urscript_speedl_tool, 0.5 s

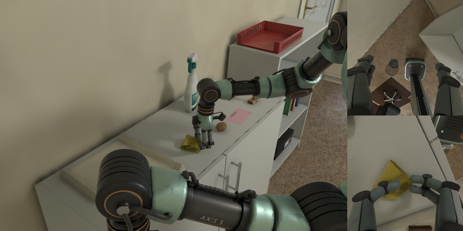R 102 751 1015, -7 100 3, 33 5 -94, 17, tips 0 -18 129, 12 17 131, -12 16 131. L -65 531 314, 0 100 0, -10 0 100, 126, tips 0 75 145, 12 -74 147, -12 -74 147. Camera 778, 0 52 85, 100 0 0

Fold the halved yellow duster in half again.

speedl(in_tool([0.004, 0.003, 0.041, 0.00, 0.00, -0.01]), a=5) # right
rq_move(220) # right
set_thumb([0.000, 0.000, 0.000]) # right
set_index([0.000, 0.000, 0.000]) # right
set_middle([0.000, 0.000, 0.000]) # right
speedl(in_tool([0.000, 0.000, 0.000, 0.00, 0.00, 0.00]), a=5) # left
rq_move(0) # left
set_thumb([0.000, 0.000, 0.000]) # left
set_index([0.000, 0.000, 0.000]) # left
set_middle([0.000, 0.000, 0.000]) # left
